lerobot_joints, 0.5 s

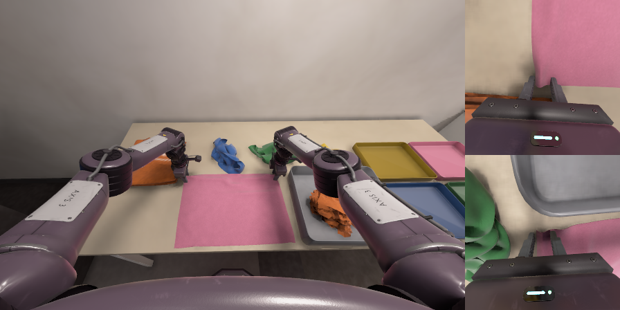R joints 68 7 -108 18 -61 11 18, 609 -223 14, 0 0 -100, -100 1 0, 32. L joints 69 15 -105 31 -61 6 20, 596 242 14, -1 0 -100, -100 0 1, 32. Torso joints 841. Base. Head 0 50. Camera 135 2 752, 64 0 -77, 0 -100 0
{"right_j1.pos": 67.6, "right_j2.pos": 6.9, "right_j3.pos": -108.0, "right_j4.pos": 18.0, "right_j5.pos": -61.5, "right_j6.pos": 11.5, "right_j7.pos": 17.9, "right_grip.pos": 29, "left_j1.pos": 68.6, "left_j2.pos": 15.3, "left_j3.pos": -105.2, "left_j4.pos": 30.7, "left_j5.pos": -61.5, "left_j6.pos": 6.4, "left_j7.pos": 20.1, "left_grip.pos": 29, "t1.pos": 841.1, "forward.pos": 0.0, "left.pos": 0.0, "turn_left.pos": 0.0, "pan.pos": 0.0, "tilt.pos": 50.1}

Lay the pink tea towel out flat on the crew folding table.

{"right_j1.pos": 70.8, "right_j2.pos": 8.6, "right_j3.pos": -114.6, "right_j4.pos": 23.7, "right_j5.pos": -60.2, "right_j6.pos": 15.7, "right_j7.pos": 23.6, "right_grip.pos": 36, "left_j1.pos": 70.1, "left_j2.pos": 16.3, "left_j3.pos": -104.7, "left_j4.pos": 32.4, "left_j5.pos": -62.9, "left_j6.pos": 6.1, "left_j7.pos": 20.3, "left_grip.pos": 36, "t1.pos": 843.4, "forward.pos": 0.0, "left.pos": 0.0, "turn_left.pos": 0.0, "pan.pos": 0.0, "tilt.pos": 50.1}
